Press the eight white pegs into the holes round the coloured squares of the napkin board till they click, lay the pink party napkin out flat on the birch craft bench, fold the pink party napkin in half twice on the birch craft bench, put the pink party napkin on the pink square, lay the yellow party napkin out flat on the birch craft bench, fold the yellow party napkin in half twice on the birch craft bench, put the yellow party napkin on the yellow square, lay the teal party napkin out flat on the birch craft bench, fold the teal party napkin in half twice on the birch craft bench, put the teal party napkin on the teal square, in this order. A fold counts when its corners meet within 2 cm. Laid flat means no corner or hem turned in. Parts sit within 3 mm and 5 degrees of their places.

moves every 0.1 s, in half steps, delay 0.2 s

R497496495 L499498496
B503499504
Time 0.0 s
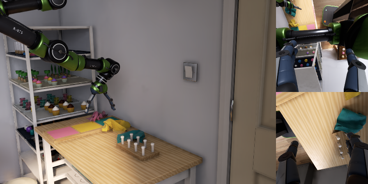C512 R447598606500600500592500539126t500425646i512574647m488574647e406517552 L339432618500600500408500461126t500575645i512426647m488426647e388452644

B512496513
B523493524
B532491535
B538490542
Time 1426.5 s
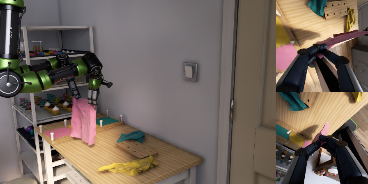C512 R444582576485596521479518404000t500496645i512500645m488502647e377541501 L415583616535591477523468408000t500501643i512504643m488495647e321543595

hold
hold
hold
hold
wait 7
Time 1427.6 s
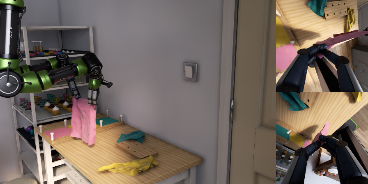C512 R444582576485596521479518404000t500496645i512500645m488502647e377541501 L415583616535591477523468408000t500501643i512504643m488495647e321543595

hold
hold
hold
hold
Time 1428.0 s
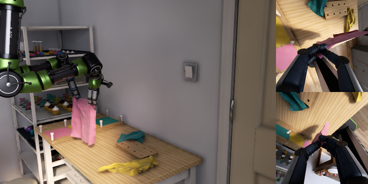C512 R444582576485596521479518404000t500496645i512500645m488502647e377541501 L415583616535591477523468408000t500501643i512504643m488495647e321543595

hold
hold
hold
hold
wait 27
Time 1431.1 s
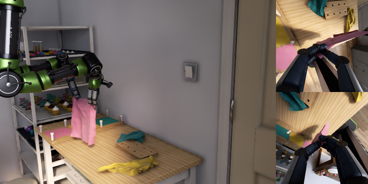C512 R444582576485596521479518404000t500496645i512500645m488502647e377541501 L415583616535591477523468408000t500501643i512504643m488495647e321543595

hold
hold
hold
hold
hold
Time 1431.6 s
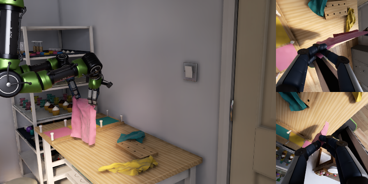C512 R444582576485596521479518404000t500496645i512500645m488502647e377541501 L415583616535591477523468408000t500501643i512504643m488495647e321543595

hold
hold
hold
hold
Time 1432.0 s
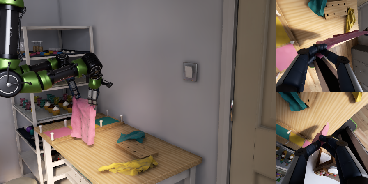C512 R444582576485596521479518404000t500496645i512500645m488502647e377541501 L415583616535591477523468408000t500501643i512504643m488495647e321543595

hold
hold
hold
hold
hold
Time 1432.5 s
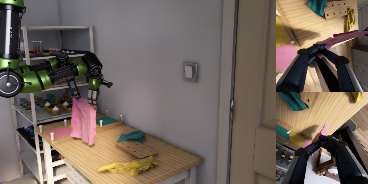C512 R444582576485596521479518404000t500496645i512500645m488502647e377541501 L415583616535591477523468408000t500501643i512504643m488495647e321543595

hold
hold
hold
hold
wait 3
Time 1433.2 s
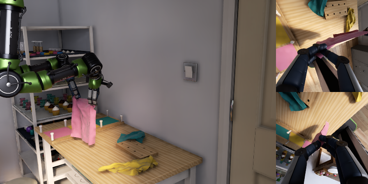C512 R444582576485596521479518404000t500496645i512500645m488502647e377541501 L415583616535591477523468408000t500501643i512504643m488495647e321543595

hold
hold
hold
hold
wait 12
